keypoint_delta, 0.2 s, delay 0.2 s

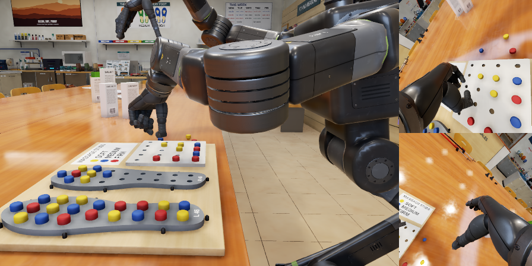R -180 -93 901, 0 100 0, -100 0 6, 96, tips 15 -12 123, 21 106 124, 4 106 125, -13 107 122, -28 104 102. L -115 176 710, 0 100 -1, 63 -1 -78, 12, tips 18 -28 107, 18 -65 108, 7 -44 74, -10 -40 66, -21 -39 59. Camera 230, 0 22 97, 100 -1 0

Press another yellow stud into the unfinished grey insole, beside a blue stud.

R500500500500501501500500501 L517510543502500510498500492t500500500i500501500m500500500r500500500l500500500
